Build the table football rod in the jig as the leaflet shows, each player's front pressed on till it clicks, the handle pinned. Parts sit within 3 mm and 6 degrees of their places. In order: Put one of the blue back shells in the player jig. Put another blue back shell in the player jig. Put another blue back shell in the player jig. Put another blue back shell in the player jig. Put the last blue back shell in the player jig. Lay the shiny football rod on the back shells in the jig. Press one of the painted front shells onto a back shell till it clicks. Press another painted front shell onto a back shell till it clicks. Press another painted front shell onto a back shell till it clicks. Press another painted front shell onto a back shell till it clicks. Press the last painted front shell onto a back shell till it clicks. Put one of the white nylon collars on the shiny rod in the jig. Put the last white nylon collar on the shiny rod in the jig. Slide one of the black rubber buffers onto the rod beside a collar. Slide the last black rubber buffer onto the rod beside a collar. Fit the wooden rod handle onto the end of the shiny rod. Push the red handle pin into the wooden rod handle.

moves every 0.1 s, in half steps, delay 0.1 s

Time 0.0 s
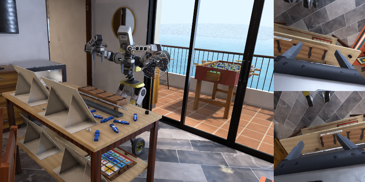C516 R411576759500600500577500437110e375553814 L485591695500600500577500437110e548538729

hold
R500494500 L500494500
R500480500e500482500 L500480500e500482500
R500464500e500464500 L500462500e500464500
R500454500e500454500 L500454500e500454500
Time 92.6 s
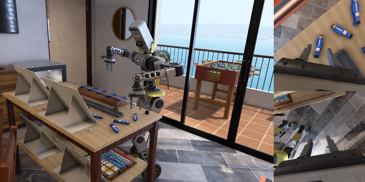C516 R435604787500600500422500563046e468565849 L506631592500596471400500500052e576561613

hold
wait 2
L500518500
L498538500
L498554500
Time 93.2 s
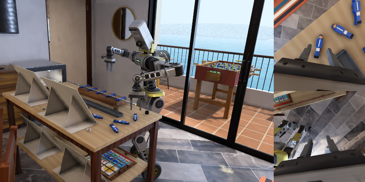C516 R435604787500600500422500563046e468565849 L506635592500596471400500500052e575561613

L498560500
L500552500
L500536500
L500520500
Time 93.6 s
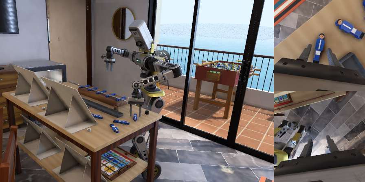C516 R435604787500600500422500563046e468565849 L506645592500596471400500500052e572562611

hold
hold
L500498500500500498460
L500500500500500498460
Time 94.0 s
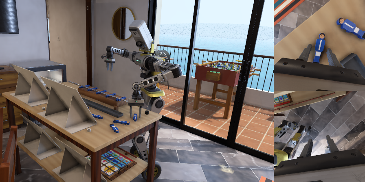C516 R435604787500600500422500563046e468565849 L506647592500596471400500500052e571563611

L500500500500500500460
L500500502500500500473
hold
hold
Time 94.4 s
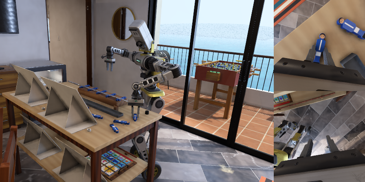C516 R435604787500600500422500563046e468565849 L506647592500596471400500500027e571563610

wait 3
L498474502500502500500
L496448508500504500500
L485424523500512500500
L471414544502520500500
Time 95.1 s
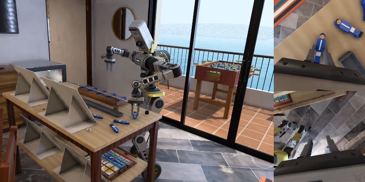C516 R435604787500600500422500563046e468565849 L505639594500596471400500502027e573562612

L458424566502524500500
L447446583502526500500
L441470593502526498500
L438486599500526498500
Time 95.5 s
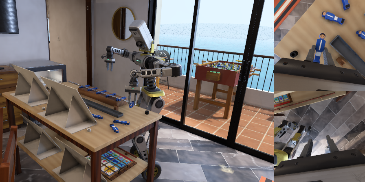C516 R435604787500600500422500563046e468565849 L497626606495596472402500518027e571562610

L436496601500526500500
L436500601502524502500
L436502601502524500500e385528487
L436502601500524500500e378522495
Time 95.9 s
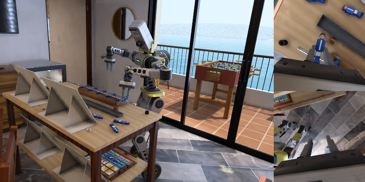C516 R435604787500600500422500563046e468565849 L484624627490596474407500536027e551569605

L436500601498524502500
L438500601500524502500
L440500595500524500500
L445500589500522500500
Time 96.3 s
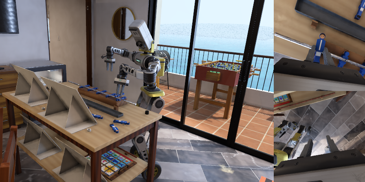C516 R435604787500600500422500563046e468564849 L469624652484596476416500554027e518576609

L458500570500518502500
L473500545500512502500
L487500521
hold
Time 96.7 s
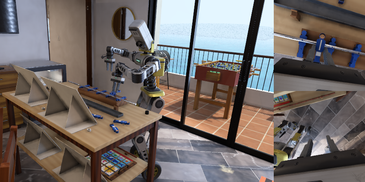C516 R435604787500600500422500563046e468564849 L461624664481596477422500563027e506578614

hold
hold
hold
L485506511
L471514524
